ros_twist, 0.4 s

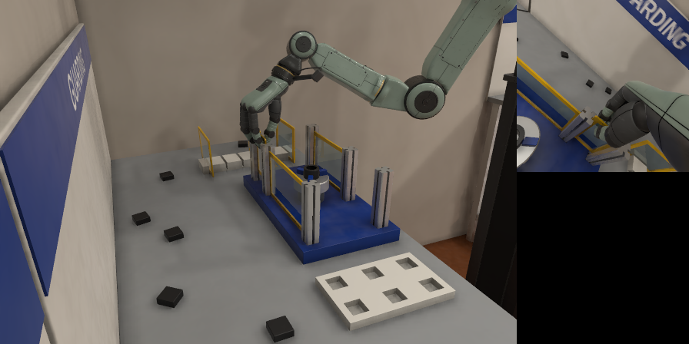R 665 -118 170, 3 -1 -100, 97 23 3, 0, tips 20 46 148, 27 65 150, 5 63 150, -16 60 145. Base. Camera 900 873 532, -20 -89 -41, -97 23 -4

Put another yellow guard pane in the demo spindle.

twist: {linear: {x: 0.000, y: 0.001, z: -0.032}, angular: {x: 0.00, y: 0.00, z: 0.00}}
gripper: {position: 0.000}
thumb: {thumb_x: 0.000, thumb_y: 0.000, thumb_z: 0.000}
index: {index_x: 0.000, index_y: 0.000, index_z: 0.000}
middle: {middle_x: 0.000, middle_y: 0.000, middle_z: 0.000}
ring: {ring_x: 0.000, ring_y: 0.000, ring_z: 0.000}
cmd_vel: {linear: {x: 0.000, y: 0.000}, angular: {z: 0.000}}
